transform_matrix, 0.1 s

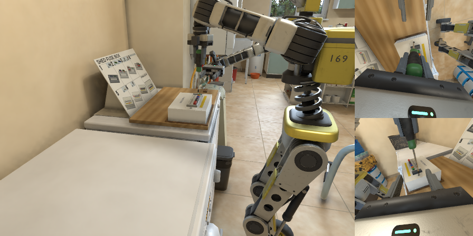R 425 -206 998, 6 99 -14, 100 -6 0, 60. L 440 -114 1089, 0 0 -100, -95 32 0, 29. Base. Camera 100 948 1277, 36 -85 -39, -92 -39 -1
right matrix: 0.009 0.998 0.059 0.425 0.136 -0.060 0.989 -0.206 0.991 -0.001 -0.137 0.998; gripper: 0.060
left matrix: -0.321 -0.947 0.002 0.440 -0.947 0.321 0.001 -0.114 -0.002 -0.002 -1.000 1.089; gripper: 0.029
base: 0.000 0.000 0.000

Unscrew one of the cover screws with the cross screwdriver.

left matrix: -0.716 -0.698 0.002 0.439 -0.698 0.716 0.000 -0.113 -0.002 -0.002 -1.000 1.090; gripper: 0.019
